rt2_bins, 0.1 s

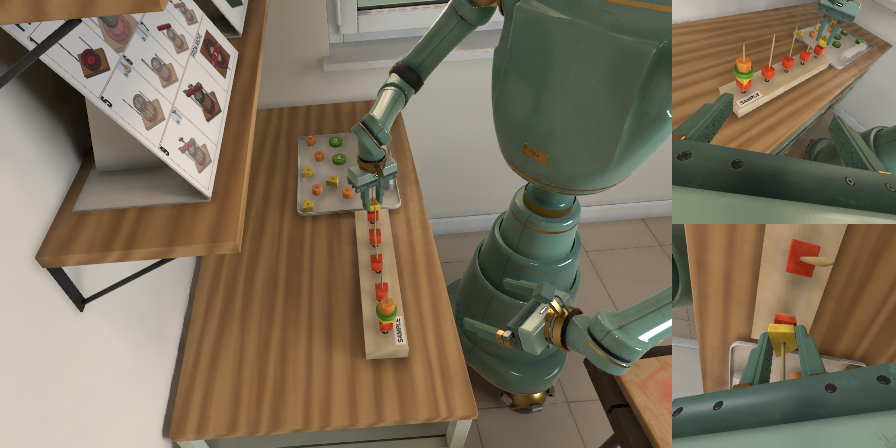R 389 -258 870, 0 0 -100, 98 -21 0, 27. L 486 162 972, 5 -89 -45, -100 -5 0, 110. Camera 986 400 1719, -41 -56 -72, -77 64 -6

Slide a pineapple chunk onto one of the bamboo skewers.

0 128 128 128 128 128 128 198 128 128 128 128 128 128 0
